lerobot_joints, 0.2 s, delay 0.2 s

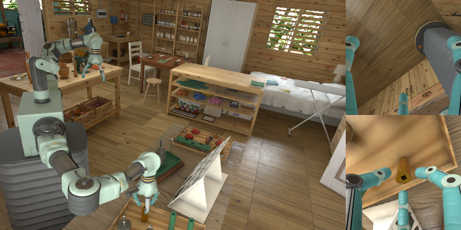R joints 88 79 -92 111 -125 105 103, 392 -454 100, 0 -1 -100, 25 97 -1, 46, tips 0 -31 147, 26 15 147, -27 15 147. L joints -2 122 27 100 -102 133 -90, 329 438 414, 0 0 -100, 44 -90 0, 142, tips 0 82 147, 71 -41 147, -71 -41 147. Torso joints 429. Base. Camera 108 -1144 910, 42 80 -43, 90 -42 10
{"right_j1.pos": 88.2, "right_j2.pos": 79.4, "right_j3.pos": -92.0, "right_j4.pos": 110.7, "right_j5.pos": -125.2, "right_j6.pos": 105.1, "right_j7.pos": 102.9, "right_grip.pos": 32, "right_thumb_x.pos": 0.0, "right_thumb_y.pos": -30.9, "right_thumb_z.pos": 146.6, "right_index_x.pos": 26.3, "right_index_y.pos": 15.5, "right_index_z.pos": 146.7, "right_middle_x.pos": -26.9, "right_middle_y.pos": 15.5, "right_middle_z.pos": 146.8, "left_j1.pos": -2.0, "left_j2.pos": 121.6, "left_j3.pos": 27.1, "left_j4.pos": 99.9, "left_j5.pos": -102.5, "left_j6.pos": 133.2, "left_j7.pos": -89.6, "left_grip.pos": 100, "left_thumb_x.pos": 0.0, "left_thumb_y.pos": 82.0, "left_thumb_z.pos": 146.6, "left_index_x.pos": 71.1, "left_index_y.pos": -41.1, "left_index_z.pos": 146.5, "left_middle_x.pos": -71.1, "left_middle_y.pos": -41.1, "left_middle_z.pos": 146.5, "t1.pos": 429.0, "forward.pos": 0.0, "left.pos": 0.0, "turn_left.pos": 0.0}

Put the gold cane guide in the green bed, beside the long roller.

{"right_j1.pos": 86.2, "right_j2.pos": 79.3, "right_j3.pos": -92.2, "right_j4.pos": 110.5, "right_j5.pos": -125.1, "right_j6.pos": 102.2, "right_j7.pos": 104.3, "right_grip.pos": 32, "right_thumb_x.pos": 0.0, "right_thumb_y.pos": -30.7, "right_thumb_z.pos": 146.9, "right_index_x.pos": 26.6, "right_index_y.pos": 15.7, "right_index_z.pos": 146.8, "right_middle_x.pos": -27.1, "right_middle_y.pos": 15.7, "right_middle_z.pos": 146.9, "left_j1.pos": -1.9, "left_j2.pos": 121.6, "left_j3.pos": 27.1, "left_j4.pos": 99.9, "left_j5.pos": -102.5, "left_j6.pos": 133.2, "left_j7.pos": -89.6, "left_grip.pos": 100, "left_thumb_x.pos": 0.0, "left_thumb_y.pos": 82.0, "left_thumb_z.pos": 146.6, "left_index_x.pos": 71.1, "left_index_y.pos": -41.1, "left_index_z.pos": 146.5, "left_middle_x.pos": -71.1, "left_middle_y.pos": -41.1, "left_middle_z.pos": 146.5, "t1.pos": 429.0, "forward.pos": -0.1, "left.pos": -0.1, "turn_left.pos": 0.0}
